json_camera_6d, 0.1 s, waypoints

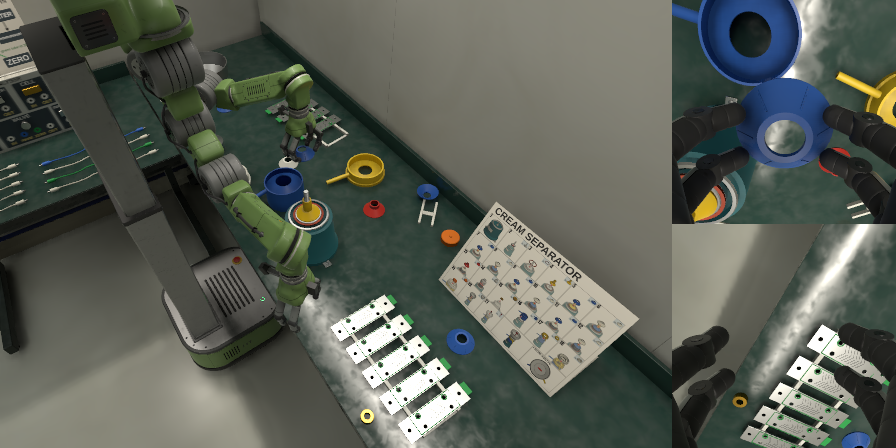R -88 204 1045, 2 64 77, 42 -70 57, 79, tips 19 -47 147, 18 48 147, -18 48 147, -18 -48 147. L -105 -229 1382, 2 64 77, 70 -56 44, 53, tips 19 34 139, 18 -35 140, -18 -34 140, -18 36 140. Base. Camera 1919, -2 -64 -77
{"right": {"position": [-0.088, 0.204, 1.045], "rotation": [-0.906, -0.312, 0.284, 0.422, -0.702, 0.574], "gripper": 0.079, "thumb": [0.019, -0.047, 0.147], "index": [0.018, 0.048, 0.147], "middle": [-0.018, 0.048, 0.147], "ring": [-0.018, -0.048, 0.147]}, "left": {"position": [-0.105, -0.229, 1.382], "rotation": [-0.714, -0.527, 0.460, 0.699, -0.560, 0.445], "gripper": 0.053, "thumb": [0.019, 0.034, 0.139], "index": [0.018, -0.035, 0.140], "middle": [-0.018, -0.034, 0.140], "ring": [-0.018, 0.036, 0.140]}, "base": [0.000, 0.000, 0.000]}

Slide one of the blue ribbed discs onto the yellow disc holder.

{"right": {"position": [-0.088, 0.204, 1.045], "rotation": [-0.906, -0.312, 0.284, 0.422, -0.702, 0.574], "gripper": 0.079, "thumb": [0.019, -0.047, 0.147], "index": [0.018, 0.048, 0.147], "middle": [-0.018, 0.049, 0.146], "ring": [-0.018, -0.048, 0.147]}, "left": {"position": [-0.105, -0.204, 1.334], "rotation": [-0.689, -0.543, 0.479, 0.724, -0.536, 0.434], "gripper": 0.045, "thumb": [0.019, 0.032, 0.138], "index": [0.018, -0.029, 0.139], "middle": [-0.018, -0.030, 0.139], "ring": [-0.018, 0.028, 0.137]}, "base": [0.000, 0.001, 0.000]}
